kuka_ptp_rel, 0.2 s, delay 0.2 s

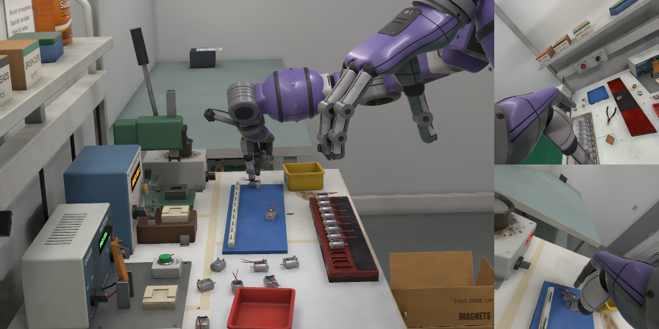R joints 48 64 -16 62 31 -97 110, 354 -676 45, 0 0 -100, -63 -78 0, 12, tips 15 27 125, 15 66 126, 7 44 74, -10 40 66. L joints 94 42 -21 108 53 -115 31, 534 264 370, 0 0 -100, -100 0 0, 96, tips 15 12 123, 21 -106 124, 4 -106 125, -13 -107 122. Torso joints 404. Base. Camera 903 948 570, -30 -91 -28, -95 32 -3

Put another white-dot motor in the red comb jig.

R: PTP_REL {A1 0.06, A2 -0.03, A3 -0.03, A4 -0.05, A5 -0.03, A6 0.00, A7 -0.02}
R: GRIP(12.3)
